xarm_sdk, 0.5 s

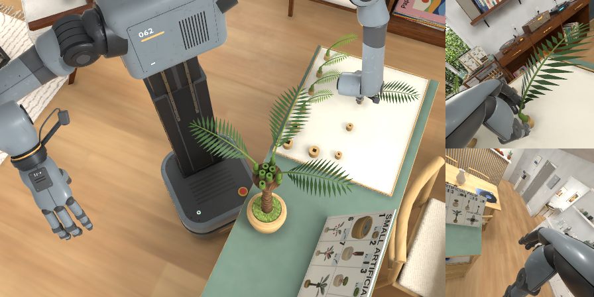R 423 -361 556, 0 0 -100, 100 0 0, 96, tips 17 -13 122, 29 106 123, 6 107 125, -18 107 121. L 249 570 59, 5 8 -100, 57 -82 -4, 27, tips 17 -25 123, 25 -68 124, 6 -68 125, -13 -40 67. Base. Camera 867 -143 1417, -43 12 -89, 42 90 -8
right.set_servo_cartesian([423.2, -360.9, 556.3, -180.0, 0.0, 90.0])
right.set_gripper_position(850)
right.move_thumb(16.9, -12.6, 122.0)
right.move_index(29.1, 106.0, 123.5)
right.move_middle(5.6, 106.9, 124.6)
right.move_ring(-18.0, 106.8, 121.1)
left.set_servo_cartesian([248.7, 570.5, 59.1, -178.0, -5.0, 34.5])
left.set_gripper_position(239)
left.move_thumb(16.9, -24.9, 123.3)
left.move_index(25.5, -68.3, 124.4)
left.move_middle(5.6, -68.3, 124.5)
left.move_ring(-13.1, -40.2, 66.7)
base.move(0.0, 0.0, 0.0)

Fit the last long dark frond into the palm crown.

right.set_servo_cartesian([423.6, -360.7, 556.2, -180.0, 0.0, 90.0])
right.move_thumb(16.8, -12.6, 122.0)
left.set_servo_cartesian([249.2, 570.2, 59.2, -178.0, -5.1, 34.5])
left.set_gripper_position(130)
left.move_thumb(17.0, -31.0, 123.3)
left.move_index(25.2, -61.9, 124.5)
left.move_middle(5.6, -60.1, 124.6)
left.move_ring(-13.1, -40.2, 66.6)
